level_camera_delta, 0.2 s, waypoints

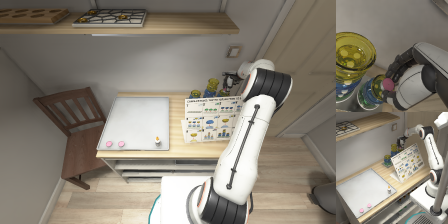R 438 672 776, 0 100 0, 18 0 98, 31, tips 22 39 176, 34 92 178, 9 91 178, -14 60 83, -30 58 75. Base. Head 0 50. Camera 828, 0 77 64, 100 0 0

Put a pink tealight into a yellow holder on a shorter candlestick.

R500504500500500500485t500505499i500496499m500498499r500500500l501500500 B500500500
